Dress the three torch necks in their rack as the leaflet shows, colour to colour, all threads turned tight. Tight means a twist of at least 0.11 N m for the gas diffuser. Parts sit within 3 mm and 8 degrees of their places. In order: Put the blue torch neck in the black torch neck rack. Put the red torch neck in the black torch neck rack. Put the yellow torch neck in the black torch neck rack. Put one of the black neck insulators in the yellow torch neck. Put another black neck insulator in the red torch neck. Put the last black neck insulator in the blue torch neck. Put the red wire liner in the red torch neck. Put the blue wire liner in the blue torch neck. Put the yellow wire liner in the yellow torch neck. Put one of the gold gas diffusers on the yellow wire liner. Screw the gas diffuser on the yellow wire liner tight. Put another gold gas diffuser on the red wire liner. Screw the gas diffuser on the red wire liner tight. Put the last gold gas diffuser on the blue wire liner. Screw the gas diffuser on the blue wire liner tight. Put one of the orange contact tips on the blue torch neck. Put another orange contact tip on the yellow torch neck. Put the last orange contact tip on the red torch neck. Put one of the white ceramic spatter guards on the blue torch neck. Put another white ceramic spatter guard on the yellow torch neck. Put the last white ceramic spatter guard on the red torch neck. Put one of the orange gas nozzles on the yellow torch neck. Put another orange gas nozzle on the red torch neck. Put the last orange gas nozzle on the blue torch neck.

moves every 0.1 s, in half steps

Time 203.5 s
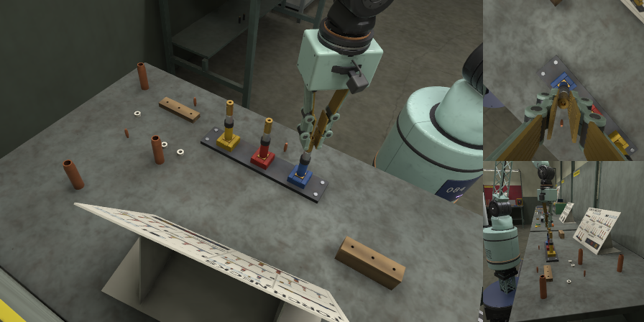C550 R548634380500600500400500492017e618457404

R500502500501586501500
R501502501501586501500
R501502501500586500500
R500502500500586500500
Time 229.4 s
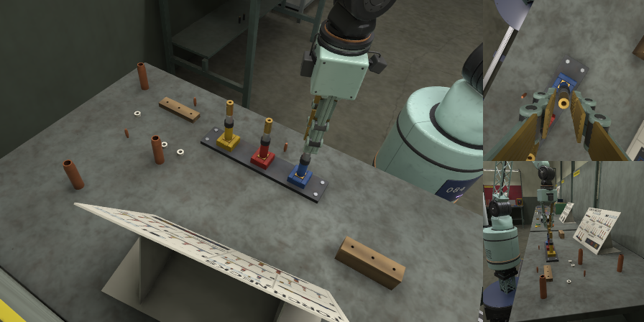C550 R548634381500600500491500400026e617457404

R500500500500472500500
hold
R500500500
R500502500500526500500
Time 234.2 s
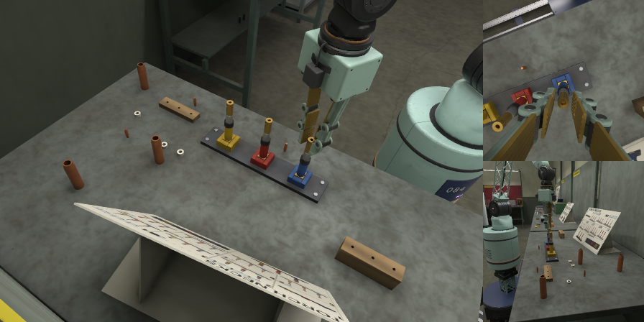C550 R548635381500600500549500413031e617457404

hold
hold
hold
R501468501
R501440507
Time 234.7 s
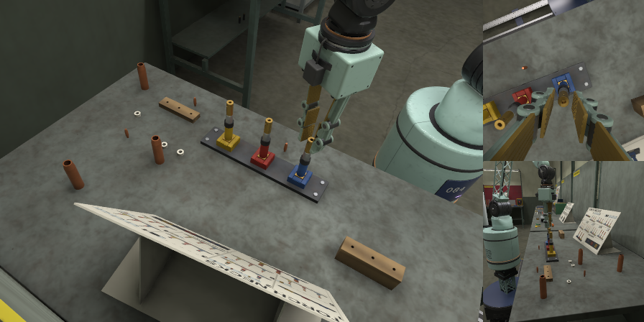C550 R548631381500600500549500413031e619456404

R498438537500492500500
R486466566499484499500
R475508581499478499500
R476542578501476499500
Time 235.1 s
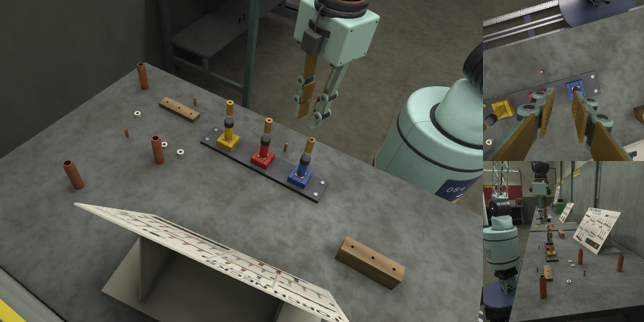C550 R546626394500600498559498419031e624454411

R479578561503474500500
R486592547504474502503
R489602539504474502503
R489602536504474502503
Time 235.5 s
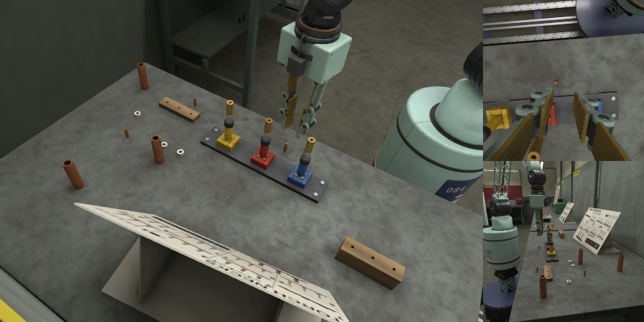C550 R543645403501600499573498431034e607460413

R493588531503478503495
R497570521503482503500
R499542511
R500520506
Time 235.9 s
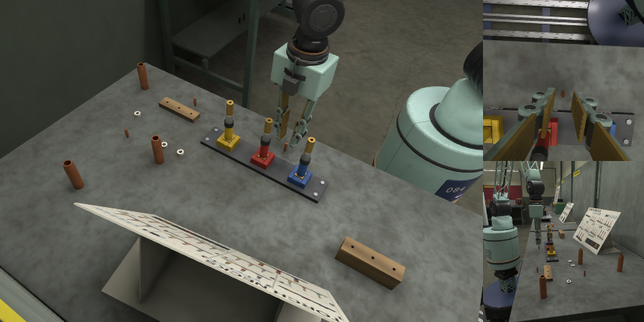C550 R542658407501600499579499439029e593467413

R503504500
hold
hold
hold
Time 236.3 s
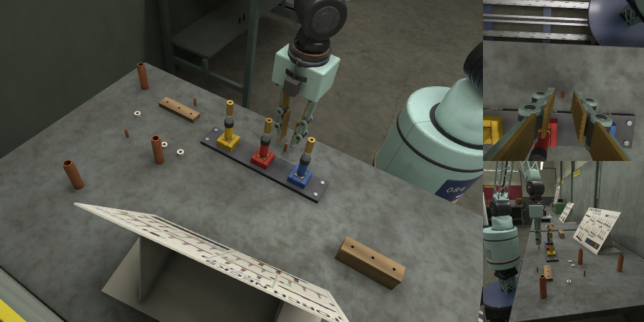C550 R542658407500600500579500439029e592467413

R499518501
R497536503
R499542501
R501530499
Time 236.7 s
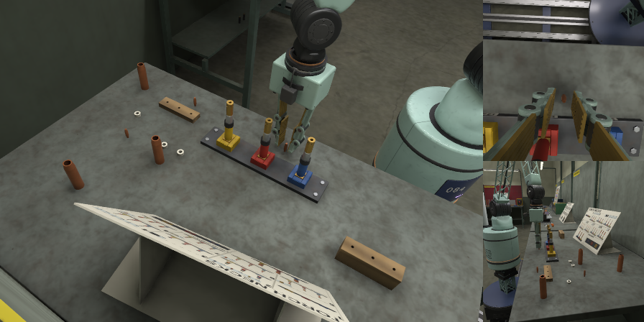C550 R542664407501600500579499439029e586470412

R503516497
hold
hold
R501500501500500500471
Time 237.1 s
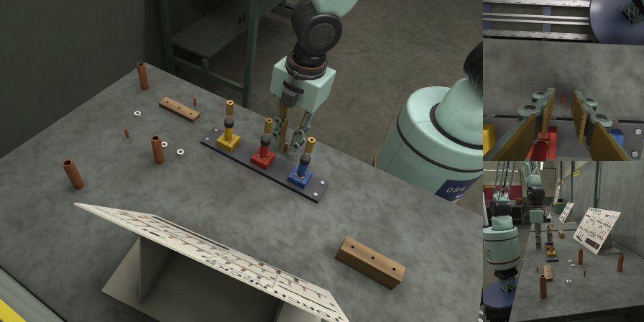C550 R542666407500600500579500439029e585471412

hold
R500500500
hold
hold
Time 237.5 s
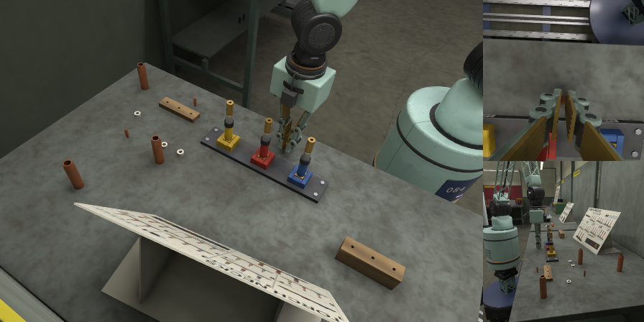C550 R542666407500600500579500439008e585471412

hold
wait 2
R500488500
R499476501
R499468501
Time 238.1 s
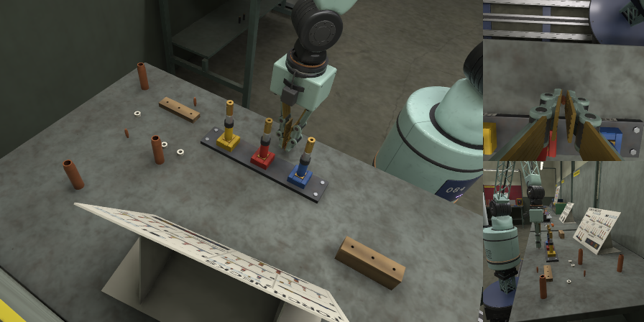C550 R542663407500600500579500439007e587470412

R497468500
R499470499
R499472499
R499484499
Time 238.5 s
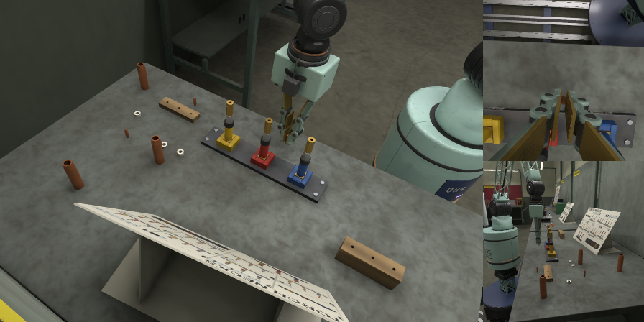C550 R542657407500600500579500439007e593466413

hold
R500500500
hold
R501496499
